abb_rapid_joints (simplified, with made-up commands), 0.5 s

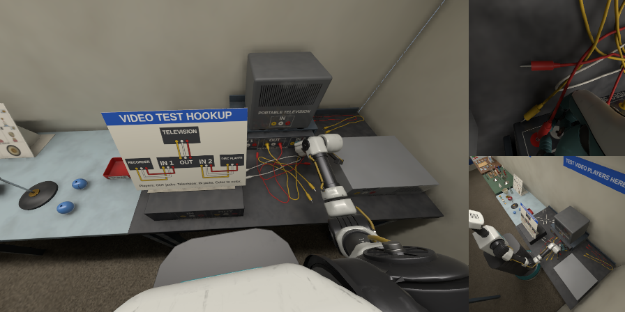R joints 15 30 87 33 -63 -131, 557 -459 46, 80 -44 -41, -4 65 -76, 1, tips 18 35 106, 19 56 108, 7 44 66, -10 42 59, -21 41 53. Torso joints 368. Base. Head -9 52. Camera 77 -16 661, 59 -9 -80, -15 -99 0
MoveAbsJ [15.0,29.7,87.2,32.9,-63.2,-131.2], v10, fine, tool0;
g_MoveTo 0.6;
Set_thumb [17.8,34.7,105.9];
Set_index [19.0,56.2,107.7];
Set_middle [6.7,44.4,65.9];
Set_ring [-10.3,42.1,59.1];
Set_little [-21.2,41.0,53.4];
Set_torso [367.7];
Set_base [0.0,0.0,0.0];
Set_head [-8.7,51.6];

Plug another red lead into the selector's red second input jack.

MoveAbsJ [16.0,29.2,85.9,32.7,-63.1,-131.9], v20, fine, tool0;
g_MoveTo 0.0;
Set_thumb [17.8,39.1,104.1];
Set_index [19.3,51.1,105.7];
Set_middle [6.7,44.4,66.1];
Set_ring [-10.3,42.1,58.1];
Set_little [-20.8,40.2,52.8];
Set_base [0.0,0.1,0.0];
